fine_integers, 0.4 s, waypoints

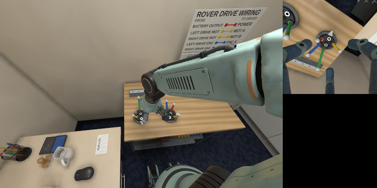R 301 140 245, 9 3 -100, -1 100 3, 75, tips 0 -45 146, 40 23 146, -39 23 146. Base. Camera 47 202 726, 62 -6 -78, -10 -99 0
30093,13974,24542,-145,30494,517,7473,0,-4518,14643,3952,2298,14645,-3907,2273,14649,0,0,0

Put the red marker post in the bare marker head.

done
